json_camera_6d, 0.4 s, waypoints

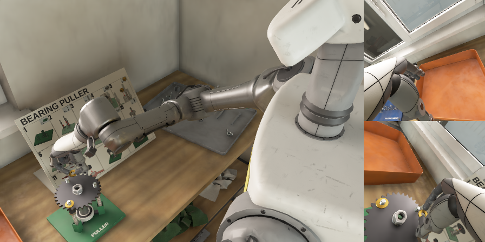R -312 149 912, 0 77 64, -100 -5 6, 6, tips 17 35 122, 19 68 124, 7 47 73, -11 45 65. L -449 243 512, 0 78 63, 95 20 -25, 104, tips 9 10 133, 25 -112 135, 6 -113 135, -11 -113 131. Base. Camera 854, 0 -78 -63
{"right": {"position": [-0.312, 0.149, 0.912], "rotation": [-0.080, 0.634, -0.770, -0.997, -0.049, 0.064], "gripper": 0.006, "thumb": [0.017, 0.035, 0.122], "index": [0.019, 0.068, 0.124], "middle": [0.007, 0.047, 0.073], "ring": [-0.011, 0.045, 0.065]}, "left": {"position": [-0.449, 0.243, 0.512], "rotation": [0.320, -0.594, 0.738, 0.948, 0.200, -0.249], "gripper": 0.104, "thumb": [0.009, 0.010, 0.133], "index": [0.025, -0.112, 0.135], "middle": [0.006, -0.113, 0.135], "ring": [-0.011, -0.113, 0.131]}, "base": [0.000, 0.000, 0.000]}

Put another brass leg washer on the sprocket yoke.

{"right": {"position": [-0.329, 0.155, 0.898], "rotation": [-0.066, 0.635, -0.770, -0.998, -0.046, 0.048], "gripper": 0.000, "thumb": [0.017, 0.039, 0.121], "index": [0.019, 0.064, 0.123], "middle": [0.007, 0.047, 0.074], "ring": [-0.011, 0.044, 0.065]}, "left": {"position": [-0.448, 0.243, 0.512], "rotation": [0.320, -0.594, 0.738, 0.947, 0.201, -0.249], "gripper": 0.104, "thumb": [0.009, 0.010, 0.133], "index": [0.025, -0.112, 0.135], "middle": [0.006, -0.113, 0.135], "ring": [-0.011, -0.113, 0.131]}, "base": [0.000, 0.000, 0.000]}
